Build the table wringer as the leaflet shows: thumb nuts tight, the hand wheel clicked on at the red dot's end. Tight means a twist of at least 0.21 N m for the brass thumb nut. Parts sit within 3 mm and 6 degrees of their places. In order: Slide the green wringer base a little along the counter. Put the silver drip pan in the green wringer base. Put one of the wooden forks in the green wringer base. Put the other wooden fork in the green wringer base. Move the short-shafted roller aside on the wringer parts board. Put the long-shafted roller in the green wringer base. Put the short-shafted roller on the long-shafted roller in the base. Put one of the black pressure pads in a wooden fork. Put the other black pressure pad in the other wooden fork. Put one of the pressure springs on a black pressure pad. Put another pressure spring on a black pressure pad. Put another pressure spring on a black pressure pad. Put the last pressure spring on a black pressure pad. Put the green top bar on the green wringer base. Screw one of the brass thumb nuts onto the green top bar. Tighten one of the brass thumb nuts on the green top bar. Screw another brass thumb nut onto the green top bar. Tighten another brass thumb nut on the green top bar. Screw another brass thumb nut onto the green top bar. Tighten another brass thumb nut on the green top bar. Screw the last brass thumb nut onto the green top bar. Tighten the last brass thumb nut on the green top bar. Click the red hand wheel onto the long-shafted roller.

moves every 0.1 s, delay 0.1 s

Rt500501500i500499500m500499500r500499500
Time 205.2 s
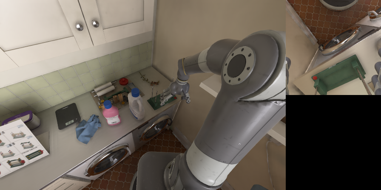C550 R560654366501600500400501504152t500408676i530590678m500590678r470590678e554527285 E502549

R499500502500505500500t500509500i500491500m500491500r500491500
R498500506501514500500t500512500i500488500m500488500r500488500
R497499510501523500500t500511499i500489499m500489499r500489499
R495498514501531500500t500508499i500490499m500490499r500490499
R495498516501536499500t500507500i500489500m500489500r500489500
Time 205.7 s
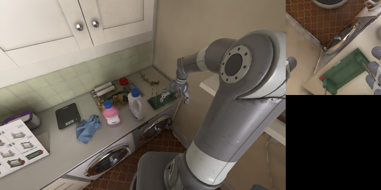C550 R559653371501600500407501537131t500421676i530575678m500575678r470575678e554527287 E502549

R495499516501537499500t500506500i500488500m500488500r500488500
R494499517502538499500t500507500i500488500m500488500r500488500
R494499517502538499500t500507499i500488500m500488500r500488500
R494499517501538499500t500508499i500488500m500488500r500488500
R495499517501538498500t500509500i500488500m500488500r500488500
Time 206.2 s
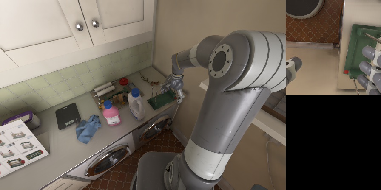C550 R556653379504600500456502590103t500431676i530557678m500557678r470557678e552530294 E502549

R495498517501538498500t500510500i500488500m500488500r500488500
R494498517501538499500t500511500i500488500m500488500r500488500
R494499517500539499500t500511500i500488500m500488500r500488500
R495499518500539498500t500511500i500488500m500488500r500488500
R495499518500538498500t500510500i500488500m500488500r500488500
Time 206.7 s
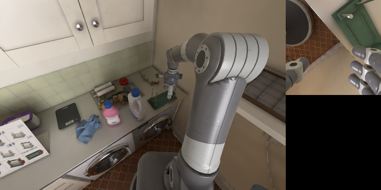C550 R552652388506600496530502595070t500445676i530539678m500539678r470539678e547534304 E502549

R495499517499538499500t500512500i500488500m500488500r500488500
R495499517499538499500t500512500i500488500m500488500r500488500
R495499518499538499500t500512500i500494500m500494500r500494500
R494498518499538499500t500512500i500495500m500495500r500495500
R494499517499538499500t500512500i500496500m500496500r500496500
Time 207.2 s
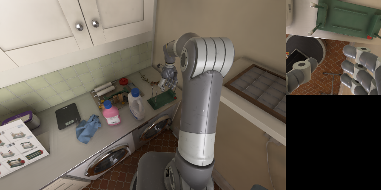C550 R548651398503599490587502550040t500461676i530525678m500525678r470525678e543541315 E502549

R495500517499538499500t500513500
R496500517499538499500t500502500i500499500m500499500r500499500
R495500516499538500500t500508498i500495499m500495499r500495499
R494500516499538501500t500505500i500499500m500499500r500499500
R494500516498538501500t500509498i500496499m500496499r500496499
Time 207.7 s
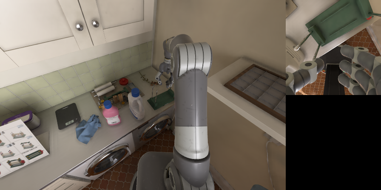C550 R545651408495599487598502478023t500473675i530520678m500520678r470520678e539549324 E502549

R495501516498538501500t500518494i500492497m500492497r500492497
R496501516499537501500t500502500i500500499m500500499r500500499
R496500514499535501500t500497502i500504501m500504501r500504501
R496500511499529501500
R497501509500521501500
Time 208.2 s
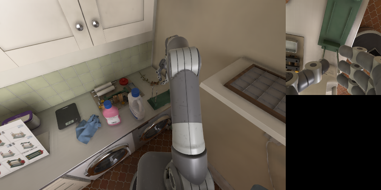C550 R541651417486599490562501422019t500478675i530520677m500520677r470520677e537555330 E502549

R498501506501512500500
hold
R500499500500501500500t500499500
hold
hold
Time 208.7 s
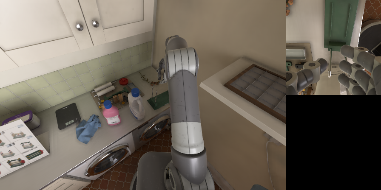C550 R541651418485599492553501415021t500477676i530521678m500521678r470521678e537556330 E502549

R501500499
R502500499 B500500501
hold
R501500500 B500500503
R502500500 B500500504
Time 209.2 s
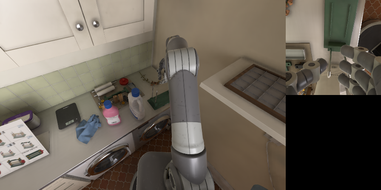C550 R542652418485599492553501415021t500476676i530521678m500521678r470521678e537556330 E502549

R502499500 B500500504
R504499500500501500500 B500500505
R505500500 B500500506
R506500500500501500500 B500500506
R507500500500501500500 B500500507
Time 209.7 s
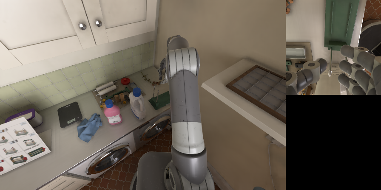C550 R544651418485599492552501415021t500476676i530521678m500521678r470521678e538556330 E502549

R508500500500501500500 B500500508
R508500499500501500500 B500500509
R508500499500502500500 B500500509
R510500500 B500500510
R512500500500502500500 B500500511
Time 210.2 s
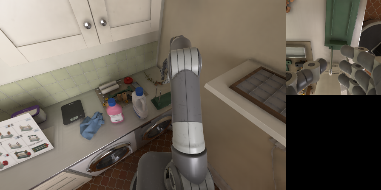C550 R549651418484599493550501413021t500476676i530521678m500521678r470521678e540556331 E502549

R512500499500502500500 B500500511
R513500499500502500500 B500500512
R514499499500502500500 B500500513
R514500499500502500500 B500500513
R516500499500503500500e510499499 B500500514
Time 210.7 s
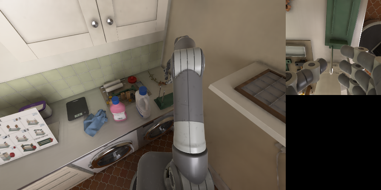C550 R556651418484598493546501411021t500476676i530521678m500521678r470521678e543556331 E502549

R517500499500503500500 B500500515
R517499498500503500500 B500500515
R517500498500503500500 B500500516
R518500498500503500500 B500500517
R519500497500503500500 B500500517
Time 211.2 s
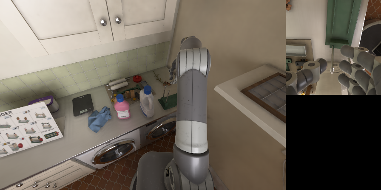C550 R566651417484598494541501409021t500476676i530521678m500521678r470521678e548556331 E502549

R520500497500503500500 B500500517
R521500497500503500500 B500500518
R521500496500504500500 B500500519
R521500496500504500500 B500500519
R522500495500503499500 B500500520
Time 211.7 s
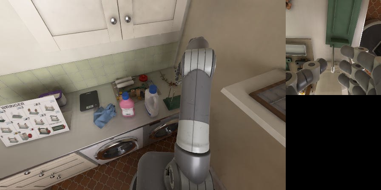C550 R577651415483598495534502406021t500476676i530521678m500521678r470521678e552556331 E502549

R523500495500503500500 B500500520
R523500495500504500500 B500500521
R524500494500504500500 B500500521
R524500493500504500500 B500500522
R525500492500505500500 B500500522
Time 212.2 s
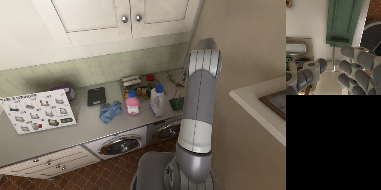C550 R590651412483598497528502404021t500476676i530521678m500521678r470521678e558557331 E502549

R525500492500505500500 B500500522
R526500492500504500500 B500500522
R526500492500504500500 B500500523
R526500491500504499500 B500500524
R525500490500504499500 B500500524
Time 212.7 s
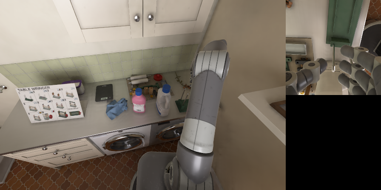C550 R605652408483599498520501402021t500476676i530521678m500521678r470521678e564557330 E502549

R526499489500505500500 B500500523
R527499488500505500500 B500500523
R527500488500505500500 B500500524
R525500488500505500500 B500500525
R526500488500505500500 B500500525
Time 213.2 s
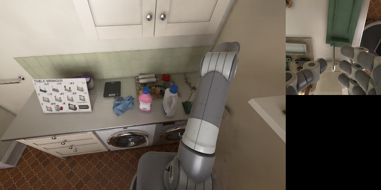C550 R619651401483598500510501401021t500476676i530521678m500521678r470521678e570558329 E502549

R526500487500505500500 B500500525
R527500485500505500500 B500500525
R527500485500505500500 B500500525
R526500485500505500500 B500500525
R526500484500505500500 B500500525
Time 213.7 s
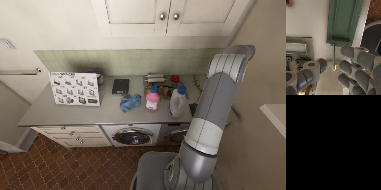C550 R634651394482598501500501400021t500476676i530521678m500521678r470521678e577559327 E502549

R526500483500505499500 B500500525
R525500483500505499500 B500500525
R524500483500505500500 B500500525
R525500482500505500500 B500500524
R525500482500504500500 B500500524
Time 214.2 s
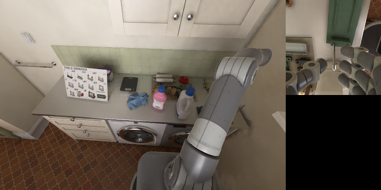C550 R648652384483599503491501400021t500476676i530521678m500521678r470521678e584560324 E502549

R524500481500504500500 B500500525
R522500481500505500500 B500500525
R522500481500505500500 B500500524
R523500480500505500500 B500500524
R522500479500505500500 B500500524
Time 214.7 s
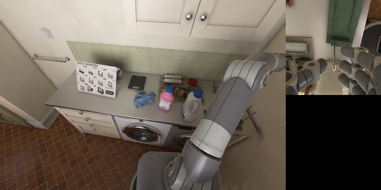C550 R662652374483598505482501402021t500476676i530521678m500521678r470521678e591562321 E502549

R521499480500505500500 B500500524
R520499480500505499500 B500500523
R520500479500505499500 B500500523
R520500479500505500500 B500500523
R519500479500504500500 B500500523
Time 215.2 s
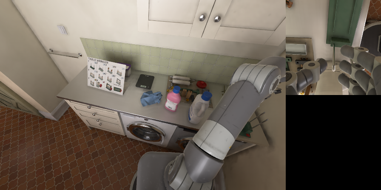C550 R673651363484599506472502404021t500476676i530521678m500521678r470521678e597563317 E502549

R518500479500504500500 B500500522
R517500479500505500500 B500500522
R517500479500505500500 B500500521
R517500479500504500500 B500500521
R516500479500504500500 B500500521
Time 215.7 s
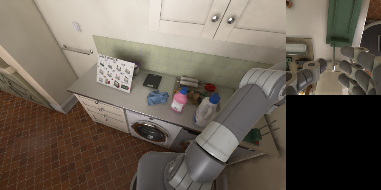C550 R683651351484598508464502407021t500476676i530521678m500521678r470521678e603564313 E502549

R515500480500504500500 B500500520
R514500480500504500500 B500500519
R514500479500504500500 B500500519
R513500480500504500500 B500500519
R512500481500504500500 B500500518
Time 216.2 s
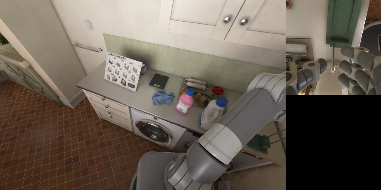C550 R691652340485598509457502410021t500476676i530521678m500521678r470521678e608566308 E502549

R512500480500504499500 B500500518
R511500481500504499500 B500500517
R510499481500503500500 B500500516
R510500482500503500500 B500500516
R510500482500503500500 B500500516
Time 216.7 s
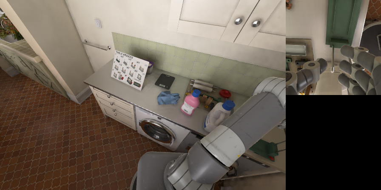C550 R697652329486599510451502413021t500476676i530521678m500521678r470521678e612566304 E502549

R509500483500503500500 B500500515
R509499483500503500500 B500500514
R508499484500503500500 B500500513
R507500485500503500500 B500500512
R507501485500503500500 B500500512
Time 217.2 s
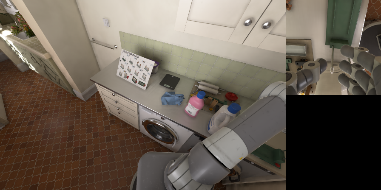C550 R702651320486598511446502416021t500476676i530521678m500521678r470521678e615568300 E502549

R507500486500503500500 B500500511
R506500487500502500500 B500500511
R505500487500502500500 B500500510
R504500488500502500500 B500500509
R504499489500502500500 B500500508
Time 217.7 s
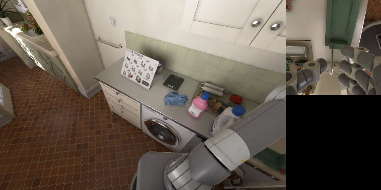C550 R706652313487598511442502418021t500476676i530521678m500521678r470521678e618569297 E502549

R504500490500502500500 B500500508
R504500491500502500500 B500500507
R504500492 B500500506
R503499492500501500500 B500500505
R502500492500502500500 B500500505
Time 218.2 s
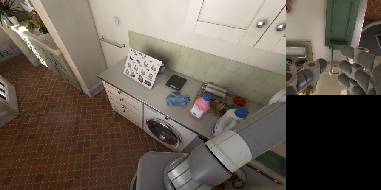C550 R708652308487598512440502420021t500476676i530521678m500521678r470521678e620569295 E502549

R502500493 B500500504
R502500495 B500500503
R502500496 B500500502
R501500496500501500500
R501499497
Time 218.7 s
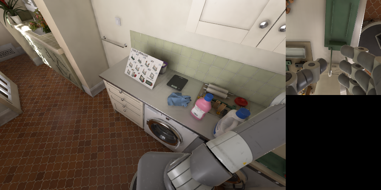C550 R709652305487598512438502421021t500476676i530521678m500521678r470521678e621570293 E502549

R500499497
R500500497 B501500500
R500500496 B503500500
R500500495 B505500500
R500500494 B506500500
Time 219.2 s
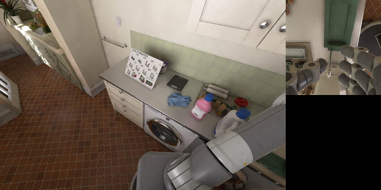C550 R709652303487598512438502421021t500476676i530521678m500521678r470521678e621569293 E502549

R500500493 B507500500
R499500491 B508500500
R499500491 B509500500
R499499490e499495494 B510500500
R499499489e499495493 B511500500
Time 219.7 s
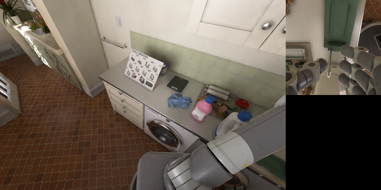C550 R709652298487598512438502422021t500476676i530521678m500521678r470521678e621568290 E502549

R499500488 B512500500
R500501487 B513500500
R500500486 B514500500
R499499485 B514500500
R499499485 B515500500
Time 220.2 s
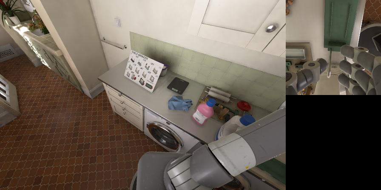C550 R709652291487598512438502421021t500476676i530521678m500521678r470521678e621566287 E502549

R499500484 B516500500
R499500484 B516500500
R499500484 B516500500
R499500483 B517500500
R499500484 B517500500
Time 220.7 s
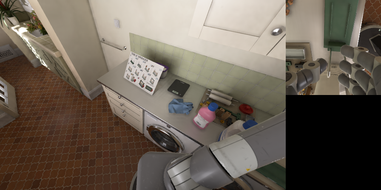C550 R708651282487598512438502421021t500476676i530521678m500521678r470521678e621565284 E502549

R499500484 B516500500
R499500484 B516500500
R499499483 B516500500
R499499485 B516500500
R499500485 B515500500
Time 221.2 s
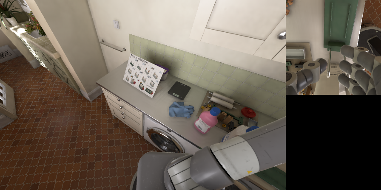C550 R708651273487598512438502422021t500476676i530521678m500521678r470521678e622564280 E502549

R499500485 B515500500
R499500486 B514500500
R499500487 B513500500
R500500488 B512500500
R500499488 B512500500
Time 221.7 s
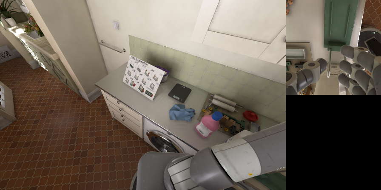C550 R708652265487598512438502421021t500476676i530521678m500521678r470521678e623564277 E502549

R499500490 B511500500
R499500491 B509500500
R499500491 B508500500
R500500492 B507500500
R500500495 B506500500
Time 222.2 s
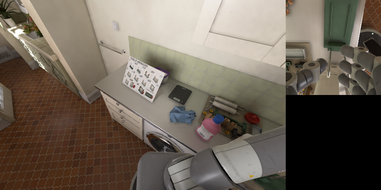C550 R708652260487598512438502422021t500476676i530521678m500521678r470521678e623564275 E502549

R499500496 B505500500
R499499496
B502500500
R500500500
R500500503 B500500498
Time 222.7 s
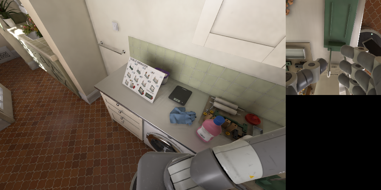C550 R707651259487598512438502422021t500476676i530521678m500521678r470521678e623564275 E502549

R499500504 B499500496
R499500503 B500500493
R499500505500499500500 B500500491
R500500508 B500500489
R499500510500498500500 B500500487
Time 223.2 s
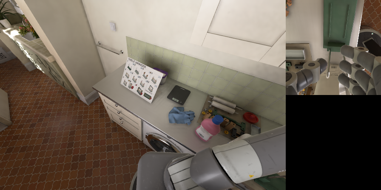C550 R707652262487598512439502421021t500476676i530521678m500521678r470521678e623564276 E502549

R498499511500498500500 B500500485
R498499514500498499500 B500500483
R498500516500497500500 B500500481
R497500518500496500500 B500500480
R497501520500496500500 B500500479
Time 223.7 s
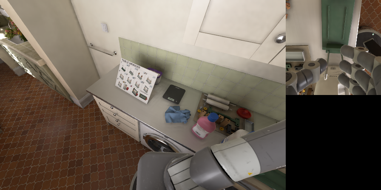C550 R706652269487599511443502418021t500476676i530521678m500521678r470521678e621562280 E502549

R496500522500496500500 B500500478
R495499523500496500500 B500500477
R495499523500496500500 B500500477
R495500524500496500500 B500500477
R494500525500496500500 B500500477
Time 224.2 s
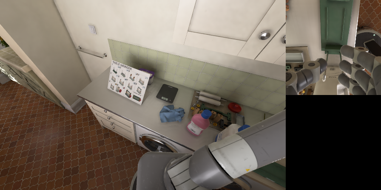C550 R703652282486599510450502413021t500476676i530521678m500521678r470521678e618561286 E502549

R493500525500496500500 B500500478
R493500524500495500500 B500500478
R493500524500495500500 B500500479
R493500523500496500500 B500500480
R492500522500496500500 B500500482
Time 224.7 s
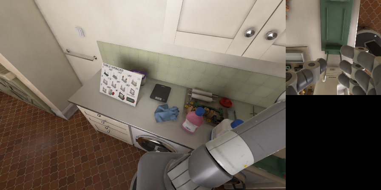C550 R700652296486599509457502410021t500476676i530521678m500521678r470521678e614560292 E502549

R492499521500496500500 B500500483
R493499520500497500500 B500500485
R493500518500497500500 B500500487
R493500516500497501500 B500500489
R494499514500497501500 B500500491
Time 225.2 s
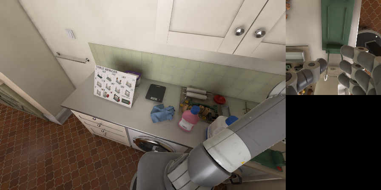C550 R695652306485599508463501407021t500476676i530521678m500521678r470521678e611559296 E502549

R496500511500498500500 B500500494
R496500509500498500500 B500500497
R496500507
R498500505500499500500
R499500503
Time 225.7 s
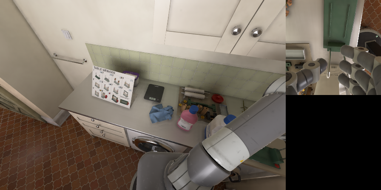C550 R693652311484598507467501406021t500476676i530521678m500521678r470521678e610559298 E502549

R499500502
hold
hold
hold
E498500
E483500
